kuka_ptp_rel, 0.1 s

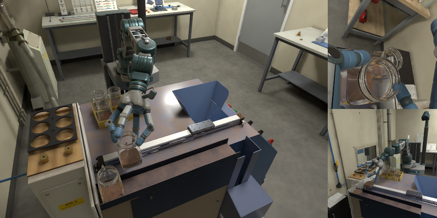R joints 10 -5 32 72 27 22 98, 841 -228 207, 67 -48 -57, -58 -81 0, 55, tips 0 -37 157, 98 0 155, 0 38 157, -105 0 152. Torso joints 595. Base. Camera 1311 -326 696, -71 34 -62, 42 91 1

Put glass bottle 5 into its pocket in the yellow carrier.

PTP_REL {A1 1.85, A2 -1.43, A3 -4.98, A4 4.52, A5 -1.74, A6 2.53, A7 -0.41}
GRIP(40.3)
